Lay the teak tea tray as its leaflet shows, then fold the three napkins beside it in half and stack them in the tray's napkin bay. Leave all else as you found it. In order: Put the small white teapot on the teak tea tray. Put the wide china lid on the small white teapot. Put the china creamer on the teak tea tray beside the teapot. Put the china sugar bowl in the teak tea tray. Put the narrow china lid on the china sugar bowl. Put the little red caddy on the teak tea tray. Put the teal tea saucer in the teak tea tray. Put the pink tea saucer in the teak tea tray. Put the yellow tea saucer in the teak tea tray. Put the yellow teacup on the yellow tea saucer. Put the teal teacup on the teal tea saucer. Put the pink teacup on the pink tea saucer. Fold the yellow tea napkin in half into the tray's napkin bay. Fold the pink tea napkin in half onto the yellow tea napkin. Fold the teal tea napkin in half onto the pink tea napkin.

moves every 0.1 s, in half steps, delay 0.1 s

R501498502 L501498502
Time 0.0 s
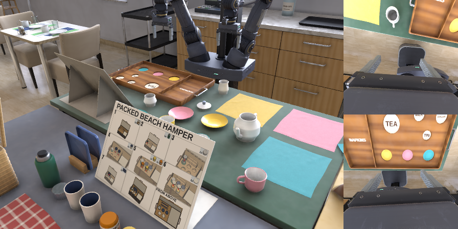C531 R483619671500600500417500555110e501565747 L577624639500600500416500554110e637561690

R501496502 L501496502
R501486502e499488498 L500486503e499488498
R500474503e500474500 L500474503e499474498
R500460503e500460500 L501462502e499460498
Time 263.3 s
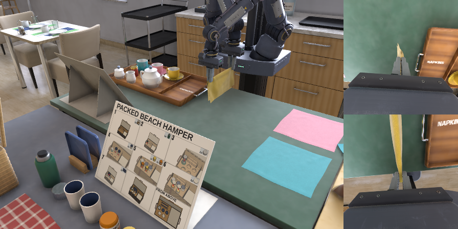C531 R570645611500600499423500564010e549526654 L537645571500600500423500564002e600539588

B500452500
B500462500
B500475500
B500487500
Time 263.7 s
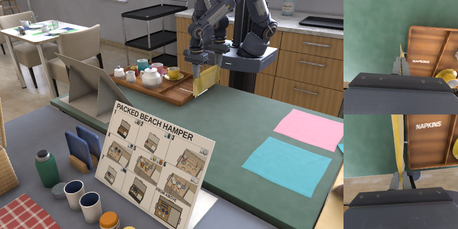C531 R560645620500600499423500564010e536526665 L526645580501600500423500564002e587539598

hold
hold
hold
hold
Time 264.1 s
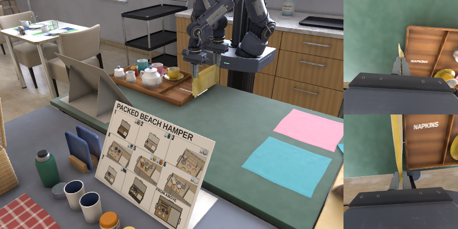C531 R560645620500600500423500564010e535526665 L526645580500600500423500564002e586539598

L500498503
hold
hold
hold
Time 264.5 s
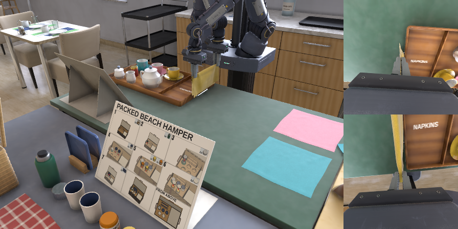C531 R559645620500600500423500564010e535526665 L526645580500600500423500564002e586539598

hold
hold
hold
hold
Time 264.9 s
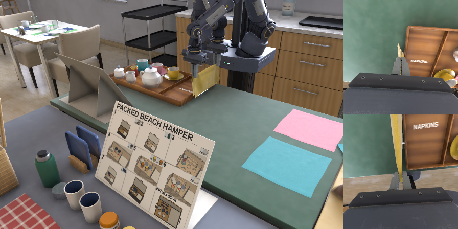C531 R559645620500600500423500564010e535526665 L526645580500600500423500564002e586539598

hold
hold
hold
hold
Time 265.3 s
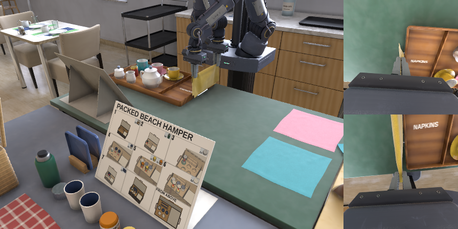C531 R559645620500600500423500564010e535526665 L526645580500600500423500564002e587539598

hold
hold
hold
hold
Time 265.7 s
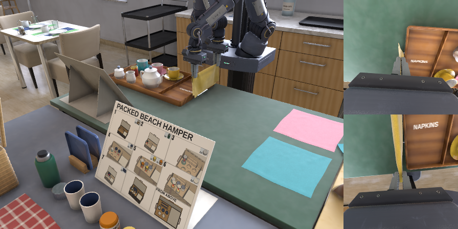C531 R559645620500600500423500564010e535526665 L526645580500600500423500564002e587539598

hold
R497498505 L497498505
R491496508 L491496508
R485496510 L485496510
R480496514 L480496514
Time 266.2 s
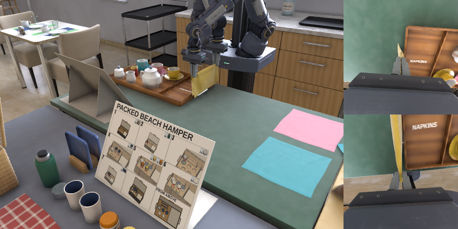C531 R558644621500600500423500564010e534526666 L524644581500600500423500564002e585539599

R475498517 L475496517
R470498520 L470496520
R462496523 L462498523
R457496527500498500500 L459498526
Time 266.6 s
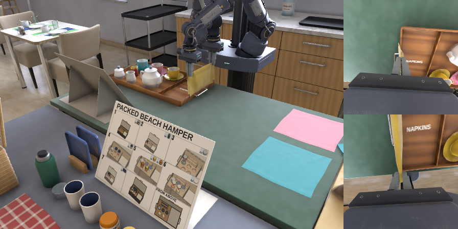C531 R550644625500600499423500564010e530524670 L517644585500600500423500564002e581541601

R457498527 L457498527500498500500
R457500527 L457496527
R456498525 L457498527
R456498525 L459498526
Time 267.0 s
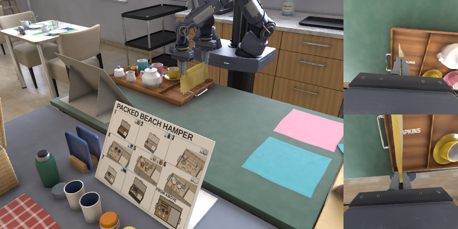C531 R542644630500600499423501563010e525523676 L509644590501600500422500563002e575544603

R456500528 L456500525
R456500528501498502500 L456500525
R457500527 L456500525
R456500525 L457500527
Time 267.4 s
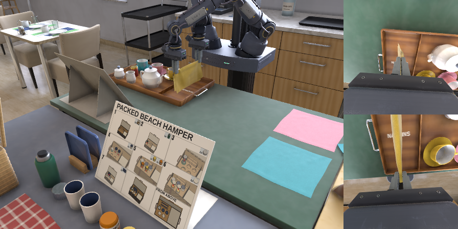C531 R533644635500600500422500563010e521522681 L500644595501600500422500563002e568548607

R456500525 L457500527
R459502526 L460500524498498501500
R465504523 L465504521
R471508518 L473510517
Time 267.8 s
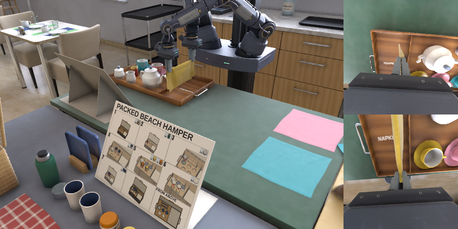C531 R524644640500600500422500563010e517522686 L491644600500600499422501562002e562553610

R479512515 L480512514
R486514514 L486514511
R492512509 L492512509
R495510507 L495510507
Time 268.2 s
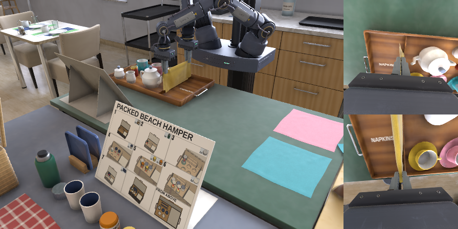C531 R520647643500600500422500563010e515523686 L487647602500600500422500562002e559556612

L498504504
hold
hold
hold
hold
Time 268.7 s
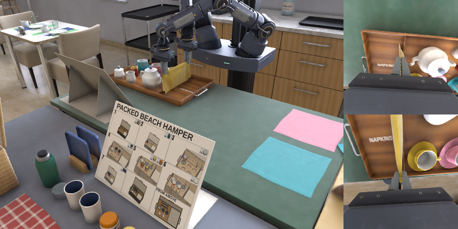C531 R519648643500600500422500563010e515523685 L487648603500600500422500562002e558557612

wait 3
R504500499
hold
hold
R501498502
hold
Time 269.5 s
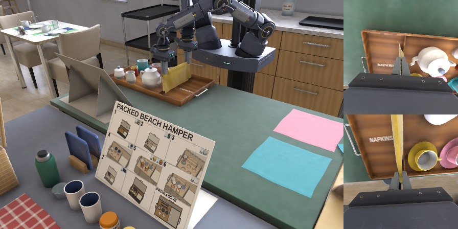C531 R520648643500600500422500563010e515523685 L487648603500600500422500562002e558557612

hold
hold
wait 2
R507506497501498502500 L507506497503500503500
R511514494505498503500 L512512493507500505500
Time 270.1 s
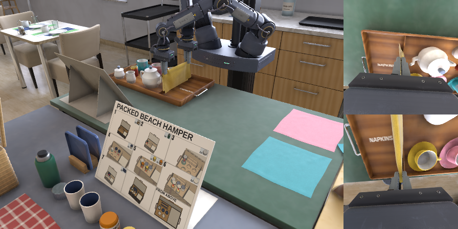C531 R520648643500600500422500563010e515523684 L487648603500600500422500563002e558557612

R514512491505500506500 L517512489508500507500
R514506489506500508500 L515506490506500508500
R515504490506500508500 L517504492508500509500
R517504489508500509500 L515502490508500509500
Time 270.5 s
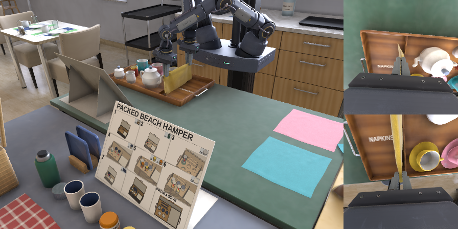C531 R522651641495600505422493562010e519524677 L490651600494600505422492562002e562555607

R518506488507500512500 L517506486509500511500
R518506488507500512500 L518506488509500511500
R518506488509500511500 L520508486509500511500
R518508488509500511500 L518506488509500511500
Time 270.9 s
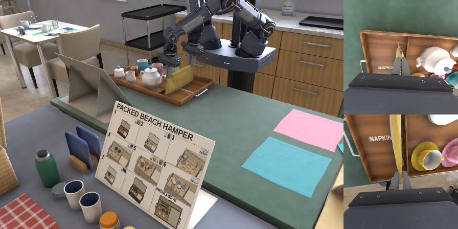C531 R525652638488599510423484562010e526526669 L493652598488599511423484562002e568554601

R521510488510500512500 L518508488510500512500
R520510486510500512500 L518510488510500512500
R520512486510500512500 L520510486509500514500
R518514488510500512500 L520512486510500515500
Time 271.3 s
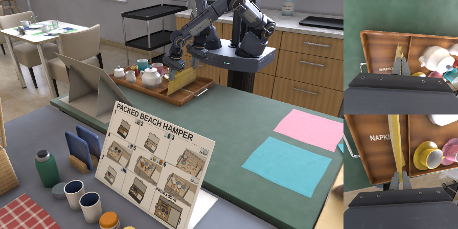C531 R530655635478596518425472560010e533529661 L497655594478596518425472560002e574554594

R517514489510500512500 L518514488511500514500
R518514488510500512500 L518514488511500514500
R517516489510500512500 L517514489510500512500
R518516491510500512500 L517514489510500512500
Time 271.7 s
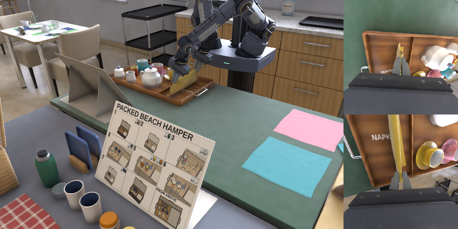C531 R533657633471593524428462558010e541534653 L500657592470592524428461558002e581556585

R515518490510500512500 L515518490511500514500
R515518490510500512500 L514518491511500514500
R512518493510500512500 L512518493510500512500
R512518493510500512500 L512518493510500512500
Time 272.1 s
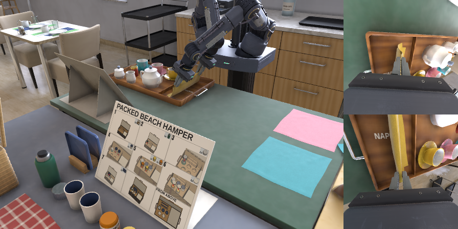C531 R536661630463587531432451554010e548541646 L503661590462587531432451555002e588562578

R511520494509500514500 L511520494510500512500
R509520495509500514500e523538471 L511520494510500512500
R507518497509500511500e520536474 L509518495509500511500
R507518497508500509500e520536476 L507518497509500511500
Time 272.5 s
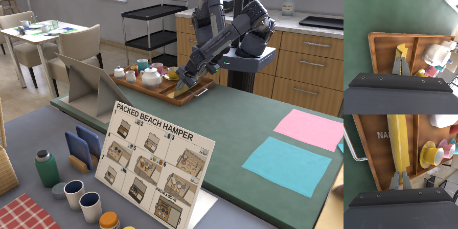C531 R538666629454580538437441550010e554549640 L505666588454580538437440550002e594570571

R506518498508500509500 L506518498509500511500
R504518499508500509500 L504516499506500511500
R504516499508500509500 L503514497506500511500
R504516499506498508500 L503514500506500508500
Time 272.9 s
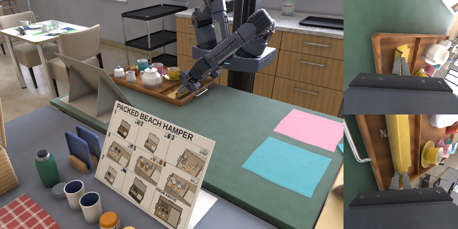C531 R539669628449576542441434547010e558556636 L506669587449575541442434547002e599578567

R503514500505500506500 L503514500506500508500
R501512502505500506500 L503512500505500506500
hold
hold
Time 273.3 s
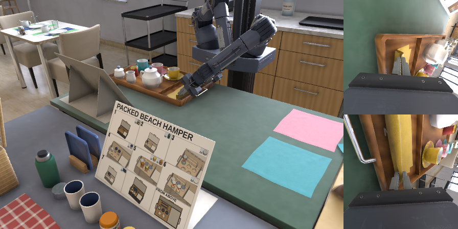C531 R540672627445571544444430544010e561560634 L507672586445571545445429544002e602583565

hold
hold
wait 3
R497500503 L498500504
hold
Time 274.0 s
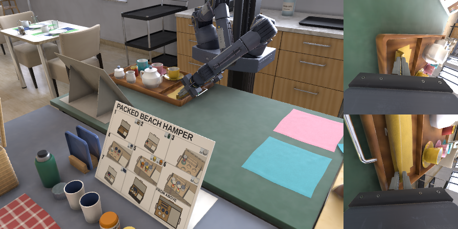C531 R539672627445571544444430544010e561560634 L507672587445571545445429544002e602583565

hold
L500498503
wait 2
R503498500498500501500 L503498500
R506498498500500503515 L506498498500498500515
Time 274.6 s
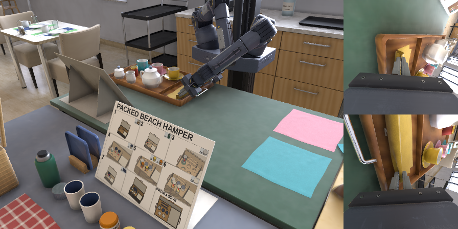C531 R539672627445571544444430544010e561560634 L507672587445571545445429544002e602583565

R507498497500500503509 L507498497500498500511
R507498497 L506498495
R506500498 L505498496
R504500499 L503498497
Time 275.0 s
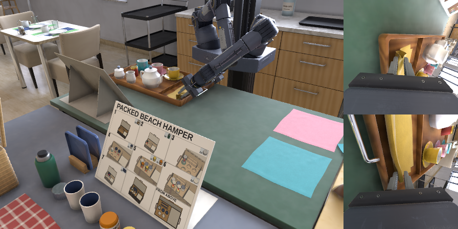C531 R541672626444570544445429544023e562561634 L508672585445571544445429544017e603583564

L503500500
hold
hold
R501498502
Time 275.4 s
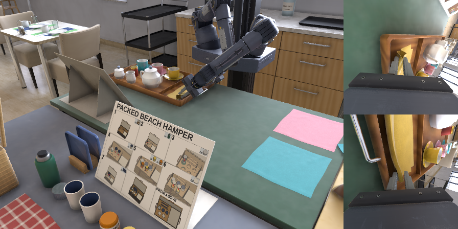C531 R541672626444570544445429544018e562561634 L509672585445571544445429544013e603583564

R504494499 L503494500
R507490497 L506488498
R511484494 L511484494
R514480491499500498500 L514480491
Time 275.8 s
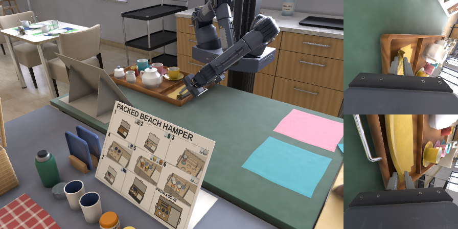C531 R543670625444570544445429544019e563560634 L510671584445571544445429544013e605582564

R515478490497500497500 L515476490497500497500
R515476490495502494500 L515476490495500494500
R511478494489502486500 L512478496489502486500
R507482497484500480500 L507482497484502480500
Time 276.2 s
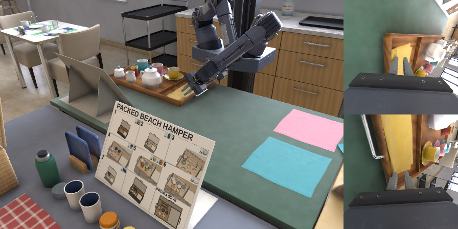C531 R546666622449575541442434547019e561555637 L513666582448575542441434547013e605575566

R504484499481500477500 L504482499481500477500
R505484496481500477500 L504484499481498477500
R505484496481500477500 L504482499481500477500
R506486498481500477500 L504484499481500477500e457456540
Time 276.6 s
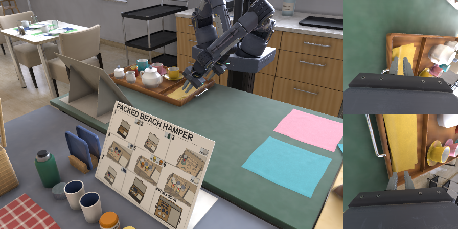C531 R547663621462587531432451555019e553546642 L514663581461587531432451554013e596562574

R504486499481500477500 L504486499481500477500
R501486502481500477500 L503488500481500477500
R501488502481500477500 L501490502481500477500
R501490502481500477500 L500488500481500477500
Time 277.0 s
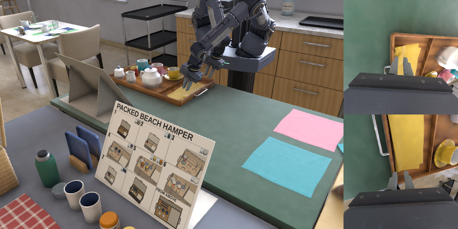C531 R547660621479596516425474561019e544538649 L515660580479596517425473560013e587554583

R501490502481500477500 L500488500481500477500
R501488502481500477500 L501488502481500477500
R501488502484500480500 L501490502481500479500
R501490502487500484500 L501490502486500483500
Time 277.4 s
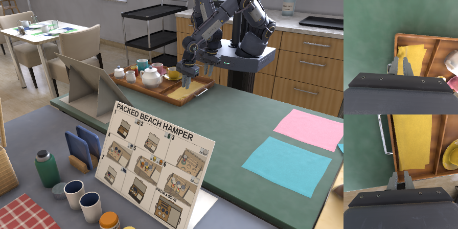C531 R547658621493600505422491563019e535533655 L515658580492600506422491562013e578550592

R503494500490500488500 L503492500490500488500
R503496500492500491500 L503496500492500491500
hold
L501498502
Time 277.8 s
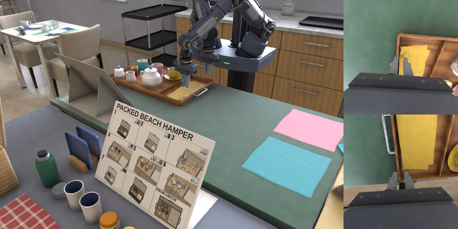C531 R548658621500600500422500563019e531532658 L515658580499600500422500562013e575550596

R500498500
hold
hold
hold
R497502505499500498505 L497500505499500498505
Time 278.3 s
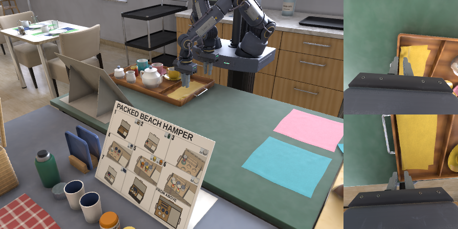C531 R547657621500600500422500563019e530532658 L515658580499600500422499562013e575550596

R492506512499500498514 L492504509497500497515
R484508515497500497500 L484510513497502497500
R479512519496500495519 L480514516497502497530
R473516524496500495500 L474516521496500495500
